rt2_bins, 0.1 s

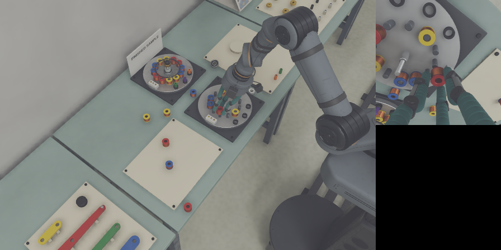R 577 62 935, 22 20 -95, -95 27 -16, 27. Base. Camera 177 755 2035, 35 -42 -84, -79 -61 -2

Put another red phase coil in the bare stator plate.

0 128 127 128 128 128 128 220 128 128 128
